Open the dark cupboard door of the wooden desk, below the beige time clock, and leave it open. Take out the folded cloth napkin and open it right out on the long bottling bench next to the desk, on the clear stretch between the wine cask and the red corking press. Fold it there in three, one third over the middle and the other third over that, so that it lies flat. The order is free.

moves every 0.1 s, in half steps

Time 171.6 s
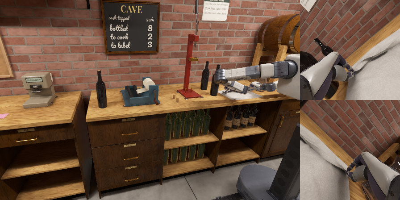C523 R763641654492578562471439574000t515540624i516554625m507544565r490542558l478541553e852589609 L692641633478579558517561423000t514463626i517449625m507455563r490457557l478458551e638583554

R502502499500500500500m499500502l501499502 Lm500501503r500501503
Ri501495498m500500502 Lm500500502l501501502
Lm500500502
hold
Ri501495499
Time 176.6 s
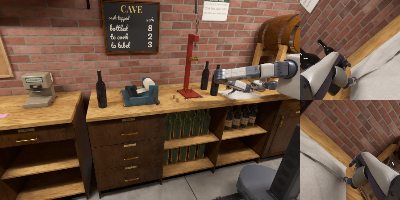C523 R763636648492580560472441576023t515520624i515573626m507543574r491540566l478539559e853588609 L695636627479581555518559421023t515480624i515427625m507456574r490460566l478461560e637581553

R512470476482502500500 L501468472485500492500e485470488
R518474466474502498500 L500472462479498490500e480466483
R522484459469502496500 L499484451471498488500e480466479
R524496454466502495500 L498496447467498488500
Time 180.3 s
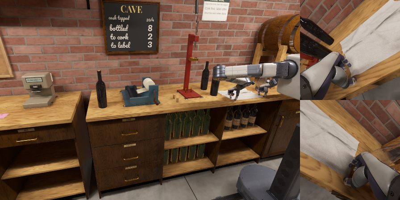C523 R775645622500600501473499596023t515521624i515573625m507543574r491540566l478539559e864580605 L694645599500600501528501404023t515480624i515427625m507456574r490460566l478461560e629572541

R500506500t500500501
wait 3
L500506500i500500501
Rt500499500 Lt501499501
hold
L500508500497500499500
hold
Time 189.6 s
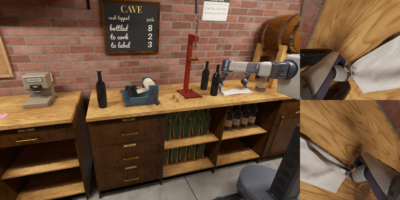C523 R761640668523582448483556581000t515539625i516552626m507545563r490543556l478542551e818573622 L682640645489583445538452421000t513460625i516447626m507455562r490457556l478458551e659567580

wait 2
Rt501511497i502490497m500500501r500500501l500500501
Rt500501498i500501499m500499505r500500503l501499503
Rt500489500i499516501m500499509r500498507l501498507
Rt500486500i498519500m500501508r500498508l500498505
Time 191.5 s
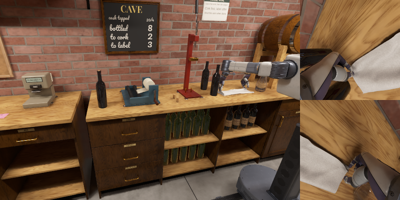C523 R761639669523583449483555582019t515524625i515570626m507544574r490541566l479539559e819573622 L682640645489583445538452421000t513460625i516447626m507455562r490457556l478458551e659567580

R495470512510498502500
R493462513513498504500
R490456507517498507500
R490456498523498510500
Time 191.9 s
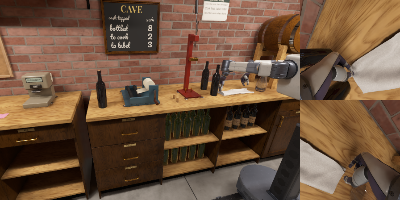C523 R759632671522588458480546586019t515524625i515570626m507544574r490541566l479539559e821569622 L682640645489583445538452421000t513460625i516447626m507455562r490457556l478458551e659567580

R491458487529496512500
R492466480526496511500
R493474479521498510500
R495484487513500507500
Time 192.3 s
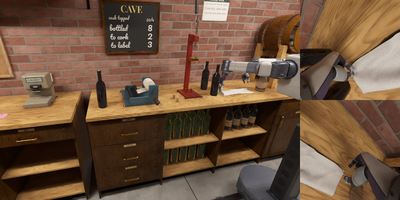C523 R757625668515596475475528593019t515524625i515570626m507544574r490541566l479539559e831566622 L682640645489583445538452421000t513460625i516447626m507455562r490457556l478458551e659567580

R497494495
hold
hold
hold
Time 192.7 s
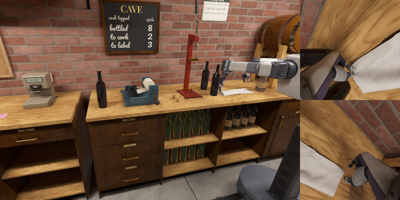C523 R757624668514596477475526593019t515524625i515570626m507544574r490541566l479539559e832566621 L682640645489583445538452421000t513460625i516447626m507455562r490457556l478458551e659567580

hold
Lt502494498i501506498m500501503r500501502l500501501
Lt502507499i500493500m500502507r500502506l500501503
Lt502515499i498481500m500501507l501502507
Lt502517499i499482499m500501508
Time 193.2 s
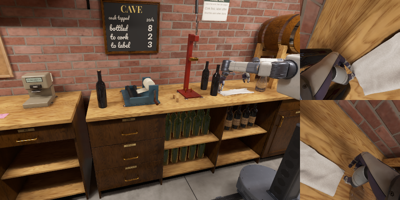C523 R757624668514596477475526593019t515524625i515570626m507544574r490541566l479539559e832566621 L682640645489583445538452421008t515469624i516436626m507456569r490459561l479460556e659567580

Lt500511500i499488499r500500502
Lr500500502l500500502
Li499500500m499499502r500500502l500500502
Lr500500502
Li500501500r500500502
Lr500500502
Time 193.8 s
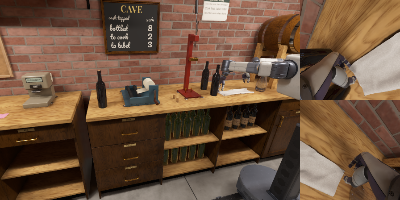C523 R757624668514596477475526593019t515524625i515570626m507544574r490541566l479539559e832566621 L682640645489583445538452421019t515477624i515430625m506456574r490459565l479461560e659567580

hold
L500498500502500499500
L502490504503500501500
L503480505505502502500
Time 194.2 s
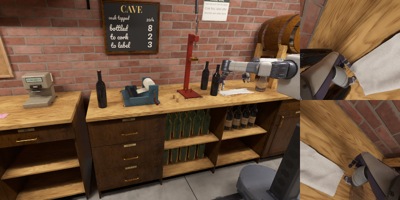C523 R757624668514596477475526593019t515524625i515570626m507544574r490541566l479539559e832566621 L682639645489583445538453421019t515477624i515430625m506456574r490459566l479461560e659567580

L506464508510504502500
L507452505514504502500e485468492
L516440492523506501500e465458475
L526436473532508501500
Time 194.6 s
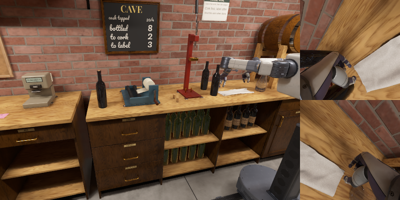C523 R757624668514596477475526593019t515524625i515570626m507544574r490541566l479539559e832566621 L684629645486590458535465413019t515477624i515430625m506456574r490459566l479461560e655561578

L534436453536510500500
L538432442537510497500
L538438429534508492500
L535442419532506488500
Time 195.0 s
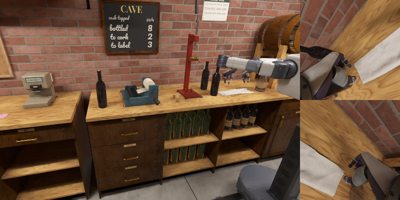C523 R757624668514596477475526593019t515524625i515570626m507544574r490541566l479539559e832566621 L692616634488598483529487405019t515477624i515430625m506456574r490459566l479461560e643555566

L531444412528504484500e447486428
L528448411522504482500e455486431
L522458425517502485500e466492443
L517472446511502487500e475498456
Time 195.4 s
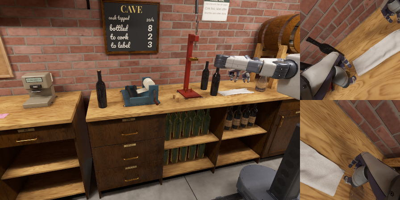C523 R757624668514596477475526593019t515524625i515570626m507544574r490541566l479539559e832566621 L697606618498600499527500404019t515477624i515430625m506456574r490459566l479461560e633553552

L510486472
L504496491
hold
R500500500 L500502500500500500500
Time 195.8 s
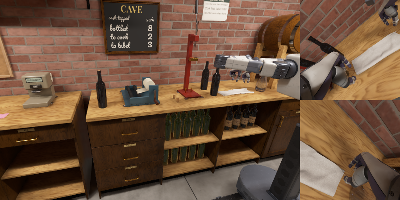C523 R757624668514596477475526593019t515524625i515570626m507544574r490541566l479539559e832566621 L698605616500600500526500403019t515477624i515430625m506456574r490459566l479461560e632553549

hold
hold
R505490484504500503500
R511480465507500505500
